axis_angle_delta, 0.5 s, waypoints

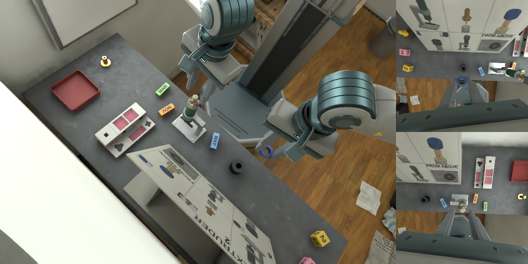R 599 -106 998, 0 0 -100, -19 -98 0, 41. L 613 121 1004, 0 0 -100, 10 -99 0, 30. Camera 919 11 1543, -39 -8 -92, -59 78 18

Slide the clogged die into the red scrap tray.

right position: 0.0 -0.1 -3.2; rotation: -0.01 0.00 -1.00 35.0; gripper: 3.5
left position: 0.0 0.0 0.0; gripper: 2.5
